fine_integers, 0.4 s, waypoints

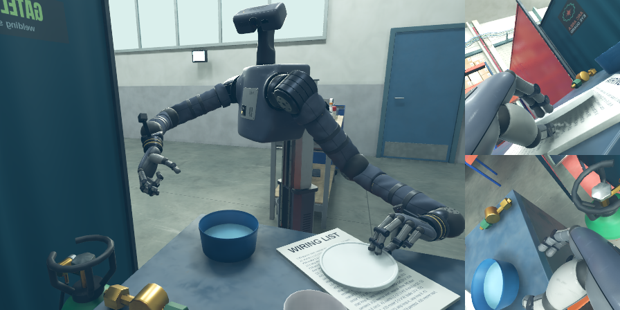R 475 176 1080, -49 79 -37, 82 27 -51, 70, tips 15 4 124, 23 89 125, 6 89 125, -10 40 66, -21 39 60. L 85 584 987, 82 3 -57, -57 -2 -82, 12, tips 14 -30 125, 24 -56 125, 7 -57 124, -10 -43 56, -22 -42 51. Camera 596 977 1356, -37 -89 -25, -92 39 -1
47501,17576,108011,-14034,-13662,-2930,6963,1489,446,12435,2343,8917,12550,612,8900,12502,-962,3989,6567,-2101,3938,5984,8492,58436,98732,-16655,15998,-8417,1186,1419,-2957,12503,2422,-5593,12473,698,-5693,12432,-1027,-4300,5597,-2194,-4230,5081

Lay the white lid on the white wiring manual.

47430,17549,108063,-14030,-13669,-2932,7028,1488,374,12423,2345,8901,12535,611,8902,12539,-967,3979,6557,-2078,3941,5997,6029,58243,98815,-16676,16032,-8389,2757,1510,-2523,12488,2437,-6735,12468,671,-6683,12476,-1024,-4072,6080,-2094,-3980,5431
